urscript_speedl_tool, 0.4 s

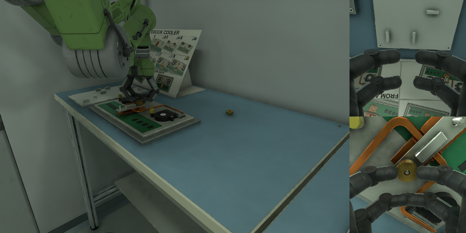R -120 247 727, -7 100 2, -100 -7 5, 19, tips 19 -18 131, 18 17 130, -18 5 129, -18 -5 129. L -185 178 1027, 0 100 0, -66 0 75, 15, tips 18 15 130, 18 -16 131, -18 -15 130, -18 15 130. Base. Camera 283, 0 39 92, 100 1 0

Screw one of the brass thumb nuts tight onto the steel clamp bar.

speedl(in_tool([0.007, -0.021, -0.001, 0.09, 0.01, 1.15]), a=5) # right
rq_move(247) # right
set_thumb([0.000, 0.000, 0.000]) # right
set_index([0.000, 0.000, 0.000]) # right
set_middle([0.000, 0.000, 0.000]) # right
set_ring([0.000, 0.000, 0.000]) # right
speedl(in_tool([0.000, 0.000, 0.000, 0.00, 0.00, 0.00]), a=5) # left
rq_move(224) # left
set_thumb([0.000, 0.000, 0.000]) # left
set_index([0.000, 0.000, 0.000]) # left
set_middle([0.000, 0.000, 0.000]) # left
set_ring([0.000, 0.000, 0.000]) # left
set_base([0.000, 0.000, 0.000])
